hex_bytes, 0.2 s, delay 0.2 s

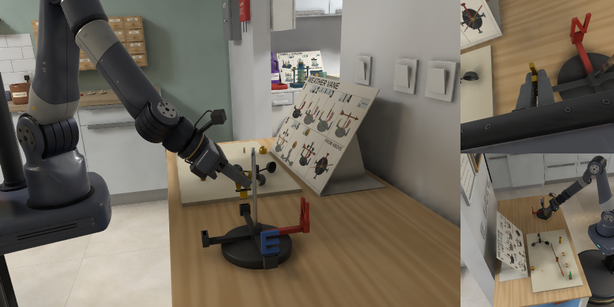R 15 291 724, 74 66 13, 18 -1 -98, 6. Base. Camera 399, -2 30 95, 100 5 0

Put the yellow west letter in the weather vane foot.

7FB7FB807800800800FFF800800800
